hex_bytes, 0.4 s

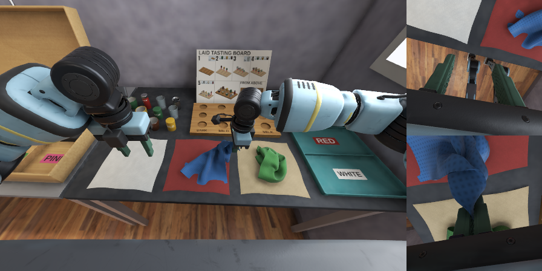R 122 431 311, -1 100 0, 1 0 100, 3. L -179 309 212, 0 100 0, 100 0 0, 55. Base. Head 0 49. Camera 1319, 0 75 66, 100 0 0

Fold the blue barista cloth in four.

90876D5B47F68B2803FFF800800800800800800803800800800800800
